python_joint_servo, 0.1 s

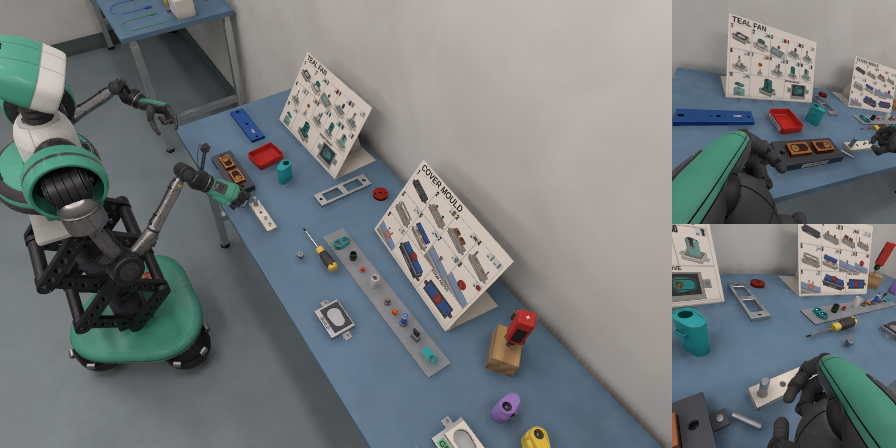R joints 6 15 -14 129 -13 -91 72, 471 -196 71, 30 25 -92, 65 -76 0, 7, tips 17 31 106, 18 63 107, 6 43 75, -10 40 66, -21 39 59. L joints -17 32 20 134 81 -65 24, 371 175 149, -7 -81 -58, -100 8 0, 30, tips 15 -16 125, 15 -78 125, 6 -44 75, -10 -40 66, -22 -39 60. Torso joints 254. Base. Camera 187 -1270 1237, 34 54 -77, 85 -52 1
right.servo_j([0.100, 0.254, -0.252, 2.250, -0.226, -1.581, 1.265])
right.gripper.move(0.007)
right.move_thumb(0.017, 0.031, 0.106)
right.move_index(0.018, 0.063, 0.107)
right.move_middle(0.006, 0.043, 0.075)
right.move_ring(-0.010, 0.040, 0.066)
right.move_little(-0.021, 0.039, 0.059)
left.servo_j([-0.297, 0.565, 0.355, 2.343, 1.419, -1.131, 0.424])
left.gripper.move(0.030)
left.move_thumb(0.015, -0.016, 0.125)
left.move_index(0.015, -0.078, 0.125)
left.move_middle(0.006, -0.044, 0.075)
left.move_ring(-0.010, -0.040, 0.066)
left.move_little(-0.022, -0.039, 0.060)
torso.move(0.254)
base.move(0.000, 0.000, 0.000)

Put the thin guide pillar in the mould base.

right.servo_j([0.089, 0.252, -0.259, 2.230, -0.236, -1.553, 1.276])
right.move_thumb(0.017, 0.030, 0.106)
right.move_index(0.017, 0.063, 0.108)
right.move_ring(-0.010, 0.040, 0.065)
left.move_ring(-0.010, -0.040, 0.067)
left.move_little(-0.021, -0.039, 0.060)
